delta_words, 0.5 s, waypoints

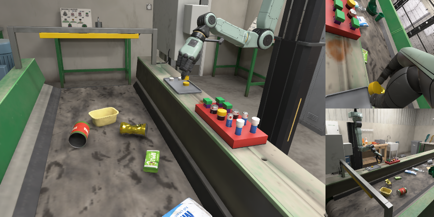R 118 301 1046, -21 98 8, -46 -2 -89, 13, tips 19 35 148, 20 79 150, 8 53 76, -14 51 68. Base. Camera 590, 2 41 91, 100 -5 0

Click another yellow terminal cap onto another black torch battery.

R right 36 up 21 near 92 tipnear 1 cw 1 tipright 1 close 13t502515496i502486496m500500500r500500500 B500500500
